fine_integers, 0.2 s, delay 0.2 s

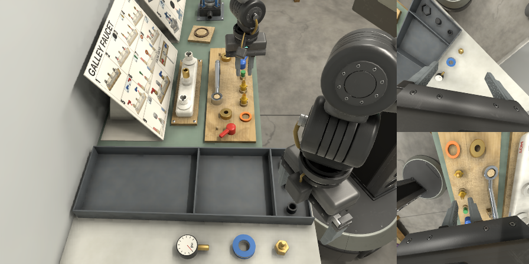R 432 -237 97, 0 0 -100, 90 -43 0, 24. L 603 250 239, 0 0 -100, 0 100 0, 110. Camera 838 406 761, -22 -58 -78, -90 42 -7
43225,-23701,9690,-26539,-16800,6,2386,60250,25048,23867,0,-31414,5,11000

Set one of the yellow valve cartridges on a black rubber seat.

43106,-23530,8773,-27039,-15980,8,2386,60235,25041,23873,27,-31414,4,11000
